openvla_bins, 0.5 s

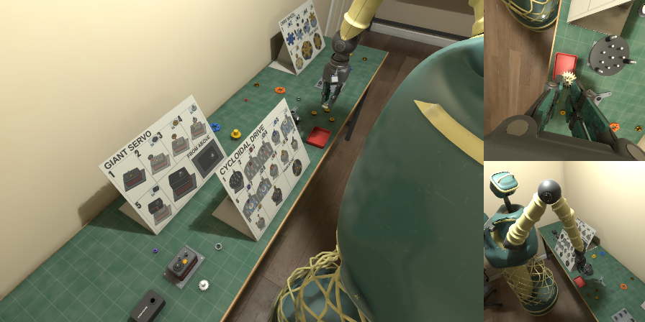R 343 -244 1119, 0 67 74, -80 -44 40, 16. Base. Camera 880, -1 -67 -74

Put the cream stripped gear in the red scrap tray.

131 178 184 128 117 115 0 128 128 128
